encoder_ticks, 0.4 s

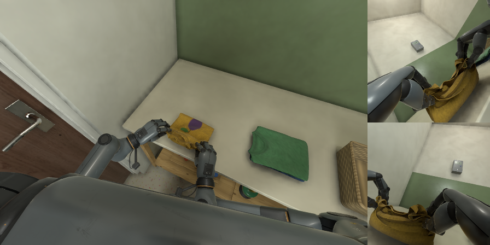R joints 15 39 -92 106 -80 -85 134, 362 1 861, 79 30 -54, 60 -21 77, 2, tips 17 33 124, 24 52 125, 6 52 125, -13 47 121. L joints -33 27 -3 125 114 -36 -94, 412 148 860, 59 -53 -61, -41 45 -79, 1, tips 16 -35 124, 24 -54 125, 6 -52 126, -13 -48 121. Torso joints 675. Base. Head 11 57. Camera 118 14 1416, 53 11 -84, 20 -98 0
2223,2487,1000,3252,1143,1078,3568,2,17,33,124,24,52,125,6,52,125,-13,47,121,1673,2361,2017,3472,3348,1641,984,1,16,-35,124,24,-54,125,6,-52,126,-13,-48,121,675,0,0,2048,2178,2701

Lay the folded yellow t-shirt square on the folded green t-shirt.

2224,2487,997,3249,1142,1075,3571,0,21,66,110,22,32,116,6,41,120,-13,47,121,1674,2360,2016,3468,3350,1640,979,0,21,-68,110,23,-35,117,6,-41,120,-13,-48,121,681,0,0,2048,2178,2701
